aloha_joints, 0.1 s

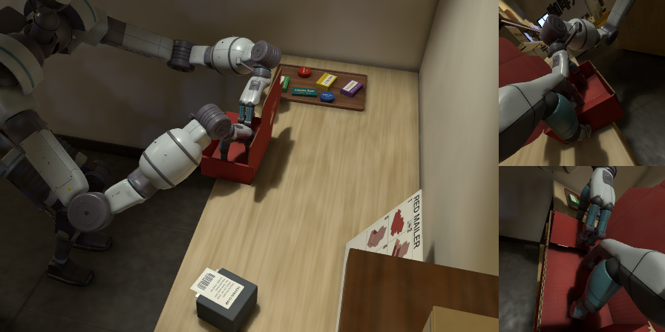R joints 80 26 -40 100 59 -81 -11, 768 -17 821, 1 0 -100, 53 85 1, 101, tips 21 -3 153, 30 118 155, 6 118 153. L joints 83 32 -34 87 93 -88 -55, 771 121 855, 0 -20 -98, 3 98 -20, 49, tips 22 -26 152, 29 -94 154, 6 -96 154. Torso joints 332. Base. Camera 1090 -1298 1979, -16 72 -67, 97 23 2
[1.450, 0.564, -0.589, 1.513, 1.622, -1.530, -0.952, 0.41, 0.022, -0.026, 0.152, 0.029, -0.094, 0.154, 0.006, -0.096, 0.154, 1.401, 0.446, -0.691, 1.739, 1.023, -1.419, -0.187, 0.85, 0.021, -0.003, 0.153, 0.030, 0.118, 0.155, 0.006, 0.118, 0.153, 0.332, 0.000, 0.000, 0.000]

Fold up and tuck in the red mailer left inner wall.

[1.464, 0.567, -0.626, 1.510, 1.572, -1.545, -0.945, 0.37, 0.022, -0.027, 0.152, 0.029, -0.091, 0.154, 0.006, -0.093, 0.154, 1.383, 0.447, -0.697, 1.722, 1.020, -1.402, -0.203, 0.83, 0.021, -0.001, 0.154, 0.030, 0.118, 0.155, 0.006, 0.118, 0.154, 0.331, 0.000, 0.000, 0.000]
